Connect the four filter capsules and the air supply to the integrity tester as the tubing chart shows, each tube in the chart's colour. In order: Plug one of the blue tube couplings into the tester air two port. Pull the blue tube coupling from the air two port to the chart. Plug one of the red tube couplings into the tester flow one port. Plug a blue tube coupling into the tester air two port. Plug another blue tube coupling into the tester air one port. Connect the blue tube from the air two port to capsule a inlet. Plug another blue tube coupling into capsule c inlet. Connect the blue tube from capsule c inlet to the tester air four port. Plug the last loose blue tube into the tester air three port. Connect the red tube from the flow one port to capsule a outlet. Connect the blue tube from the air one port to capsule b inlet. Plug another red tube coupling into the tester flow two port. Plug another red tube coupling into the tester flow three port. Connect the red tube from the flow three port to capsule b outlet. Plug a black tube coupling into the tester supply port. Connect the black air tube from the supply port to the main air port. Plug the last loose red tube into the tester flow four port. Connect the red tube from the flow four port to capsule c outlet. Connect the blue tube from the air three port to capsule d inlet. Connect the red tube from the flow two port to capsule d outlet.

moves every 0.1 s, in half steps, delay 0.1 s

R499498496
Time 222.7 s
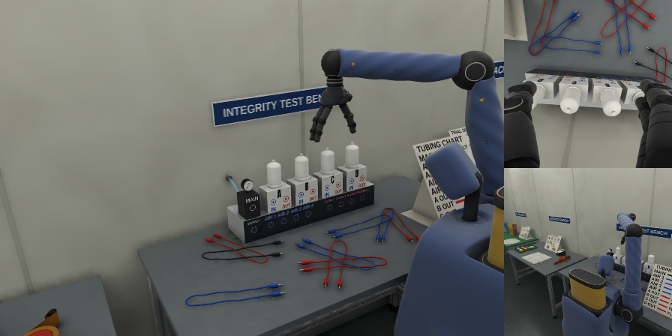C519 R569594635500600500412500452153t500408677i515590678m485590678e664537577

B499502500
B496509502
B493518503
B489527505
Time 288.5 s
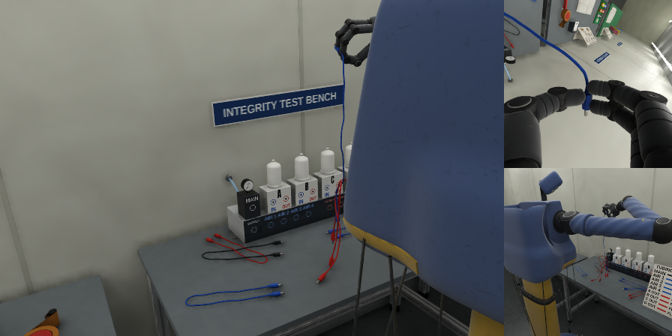C519 R561515573406532488478415451004t500485659i515508660m485513660e745514561

hold
hold
hold
hold
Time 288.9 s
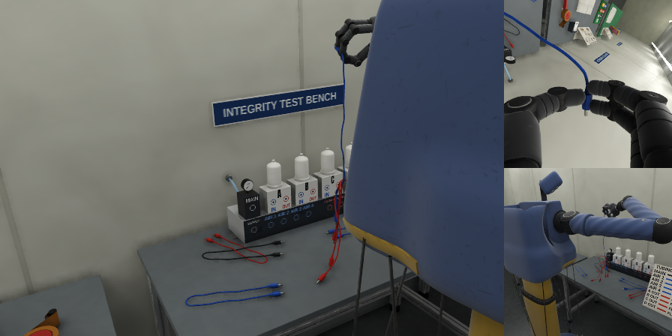C519 R561515573406532488478415451004t500485659i515508660m485513660e745514561

hold
hold
hold
hold
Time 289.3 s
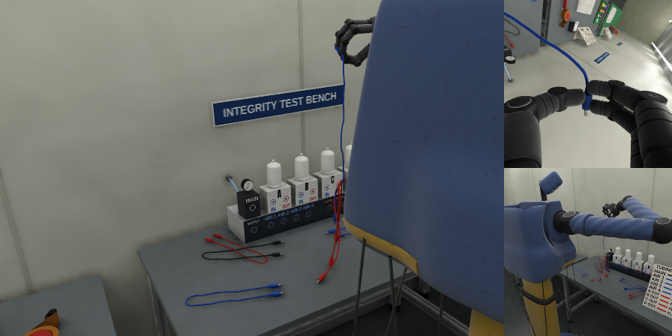C519 R561515573406532488478415451004t500485659i515508660m485513660e745514561

hold
hold
hold
hold
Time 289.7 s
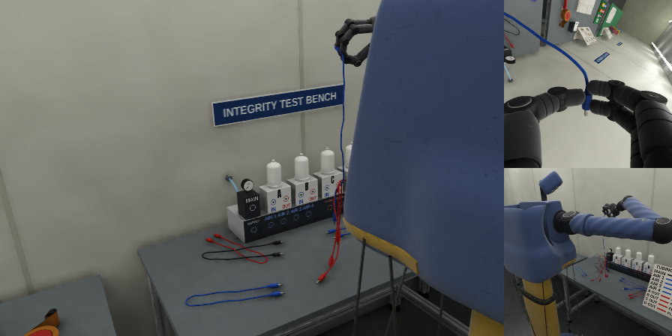C519 R561515573406532488478415451004t500485659i515508660m485513660e745514561

hold
hold
hold
hold
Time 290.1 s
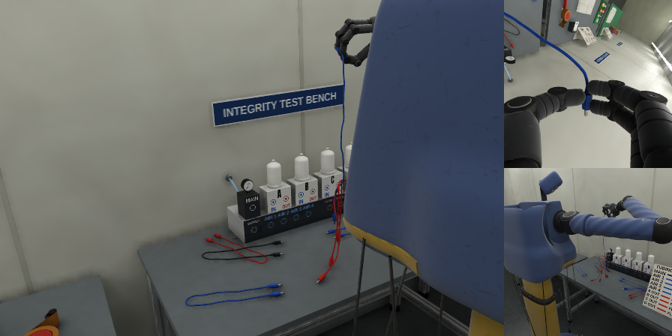C519 R561515573406532488478415451004t500485659i515508660m485513660e745514561

hold
hold
hold
hold
hold
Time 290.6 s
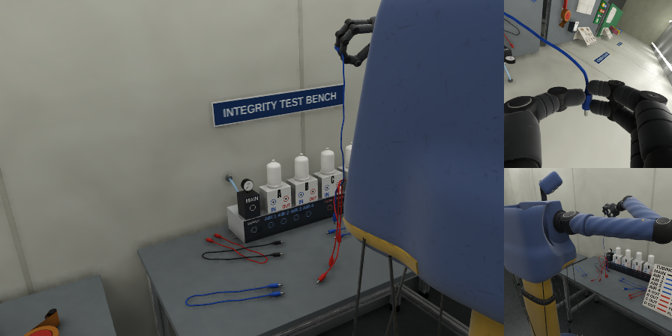C519 R561515573406532488478415451004t500485659i515508660m485513660e745514561

hold
hold
hold
hold
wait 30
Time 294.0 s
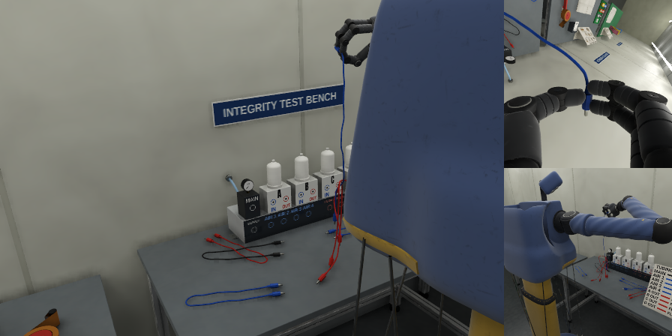C519 R561515573406532488478415451004t500485659i515508660m485513660e745514561

hold
hold
hold
hold
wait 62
